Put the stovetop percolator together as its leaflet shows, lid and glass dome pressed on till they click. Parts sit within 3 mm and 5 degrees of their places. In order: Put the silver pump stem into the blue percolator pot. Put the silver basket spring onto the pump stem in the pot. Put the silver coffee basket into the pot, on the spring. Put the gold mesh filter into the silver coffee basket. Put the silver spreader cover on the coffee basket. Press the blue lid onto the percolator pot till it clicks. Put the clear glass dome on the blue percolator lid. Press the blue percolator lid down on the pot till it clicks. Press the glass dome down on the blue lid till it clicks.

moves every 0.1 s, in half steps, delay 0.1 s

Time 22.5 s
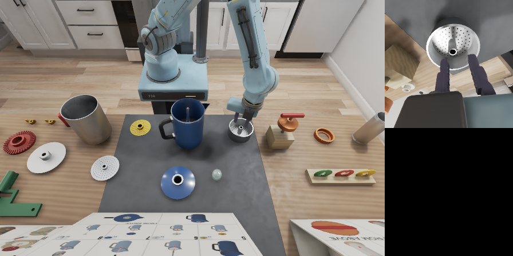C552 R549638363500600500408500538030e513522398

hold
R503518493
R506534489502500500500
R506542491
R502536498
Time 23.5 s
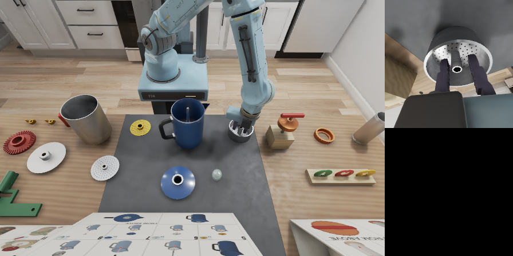C552 R549648362500600501408500538030e517529393

hold
R500500500500500500470
hold
hold
hold
hold
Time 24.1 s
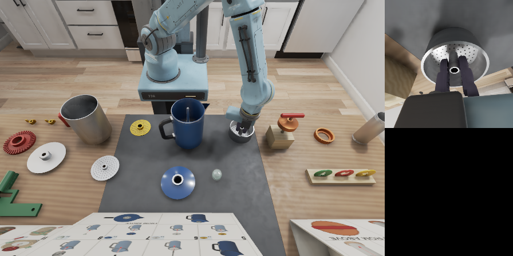C552 R549648362500600501408500538016e517529393

hold
R498490500
R496472501
R490448500
R482430499
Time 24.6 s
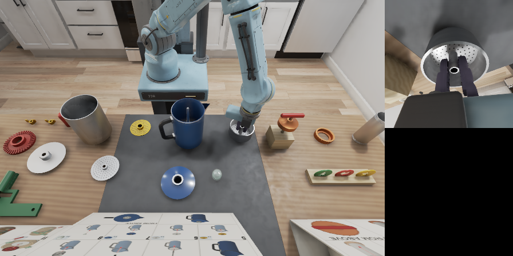C552 R549645362500600500408500538015e516527394

R471416497
R465412496
R463414496
R460414493500500500500
R454416492
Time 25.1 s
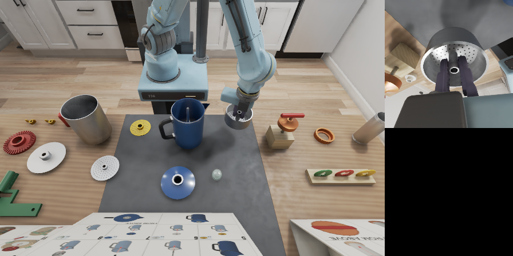C552 R541623361500600500408500538015e502514403

R448418495
R438432495
R425450491
R414470487
R407490492
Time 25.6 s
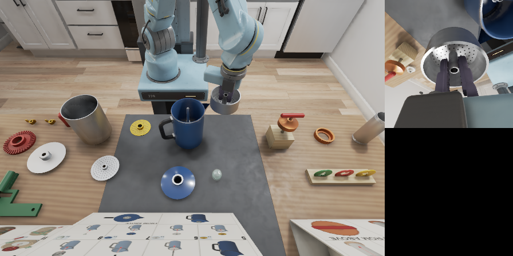C552 R525603359500600500408500538015e487504413

R406500494500500500500
R410502494
R428506492
R451514497
R473516497
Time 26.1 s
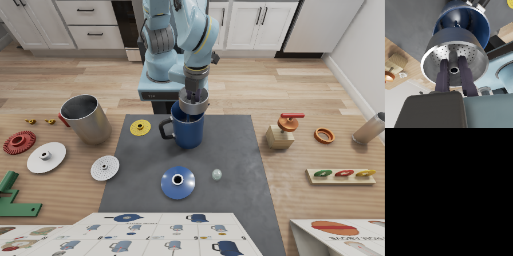C552 R500603357501600500408500538015e477501417

R490508500
hold
hold
R500502500
R502506502
